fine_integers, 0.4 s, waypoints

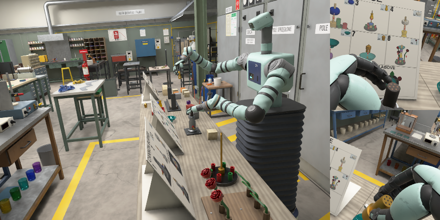R 524 -293 351, -3 51 -86, 100 7 0, 10, tips 12 27 105, 19 48 105, 5 50 105. L 492 3 140, 24 -78 -58, -96 -30 0, 39, tips 13 -13 104, 20 -65 106, 5 -65 105. Base. Camera 716 1447 629, -3 -95 -30, -100 6 -8
52429,-29284,35118,-18503,-19787,-5020,1002,1215,2668,10465,1937,4840,10505,475,5019,10519,49165,322,13967,19252,-14220,9990,3862,1290,-1347,10434,1981,-6479,10554,547,-6461,10504,0,0,0

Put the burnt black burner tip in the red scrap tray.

52347,-29199,35211,-18509,-19795,-5019,0,1271,4183,9997,1877,4230,10282,453,4046,10039,49087,475,13928,19255,-14204,10011,3385,1294,-1692,10433,1984,-6211,10481,550,-6081,10458,1,2,-1
